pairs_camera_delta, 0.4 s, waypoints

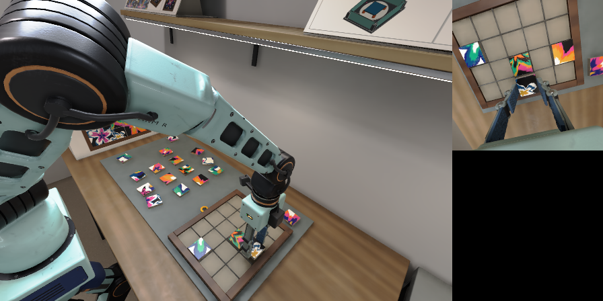R 78 256 589, -6 83 56, 72 -35 60, 48. Base. Camera 598, 6 -83 -56

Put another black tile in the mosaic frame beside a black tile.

position x=-2 y=+9 z=+5 rotation rx=-0.1 ry=+0.1 rz=+0.1 grip=-8
